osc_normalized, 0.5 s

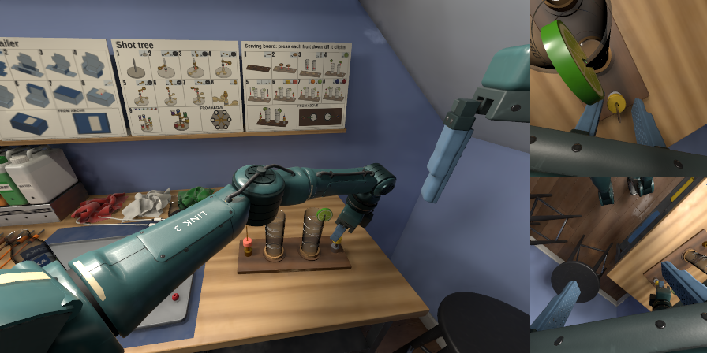R 338 -101 406, 0 0 -100, 0 100 0, 110. L 594 33 87, 6 26 -96, 98 -19 1, 38. Base. Head 26 29. Camera 112 40 512, 79 38 -48, 43 -90 0

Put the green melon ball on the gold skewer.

[0.000, 0.000, 0.000, 0.000, 0.000, 0.000, -1.00, -0.044, 0.046, 0.668, -0.039, -0.082, 0.279, 0.40, 0.000, 0.000, 0.000, 0.000, 0.000]
